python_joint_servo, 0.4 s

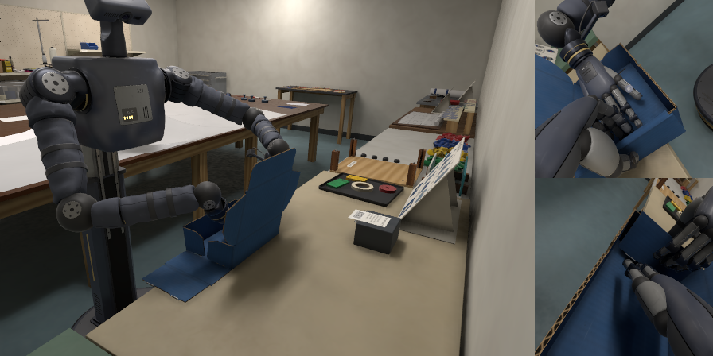R joints 33 15 -49 87 57 -72 -42, 468 16 797, -1 -4 -100, 6 100 -4, 30, tips 56 104 75, 27 143 97, 4 153 103, -18 145 98, -39 121 88. L joints 54 47 -71 94 98 -60 -59, 480 147 858, 0 -2 -100, 4 100 -2, 28, tips 15 -23 125, 21 -66 125, 4 -66 125, -12 -68 121, -28 -68 109. Torso joints 732. Base. Camera 1035 -721 1347, -48 81 -34, 85 52 3
right.servo_j([0.575, 0.268, -0.863, 1.515, 0.999, -1.250, -0.737])
right.gripper.move(0.030)
right.move_thumb(0.056, 0.104, 0.075)
right.move_index(0.027, 0.143, 0.097)
right.move_middle(0.004, 0.153, 0.103)
right.move_ring(-0.018, 0.145, 0.098)
right.move_little(-0.039, 0.121, 0.088)
left.servo_j([0.940, 0.824, -1.243, 1.637, 1.705, -1.044, -1.029])
left.gripper.move(0.028)
left.move_thumb(0.015, -0.023, 0.125)
left.move_index(0.021, -0.066, 0.125)
left.move_middle(0.004, -0.066, 0.125)
left.move_ring(-0.012, -0.068, 0.121)
left.move_little(-0.028, -0.068, 0.109)
torso.move(0.732)
base.move(0.000, 0.000, 0.000)

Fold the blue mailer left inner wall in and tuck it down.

right.servo_j([0.577, 0.266, -0.864, 1.514, 0.999, -1.251, -0.735])
right.gripper.move(0.032)
right.move_thumb(0.055, 0.104, 0.075)
right.move_index(0.027, 0.144, 0.096)
right.move_middle(0.005, 0.157, 0.098)
right.move_ring(-0.018, 0.144, 0.097)
right.move_little(-0.040, 0.121, 0.087)
left.servo_j([0.900, 0.833, -1.222, 1.613, 1.759, -1.034, -1.122])
left.gripper.move(0.020)
left.move_thumb(0.015, -0.025, 0.124)
left.move_index(0.021, -0.059, 0.125)
left.move_middle(0.004, -0.058, 0.125)
left.move_ring(-0.012, -0.061, 0.121)
left.move_little(-0.028, -0.059, 0.109)
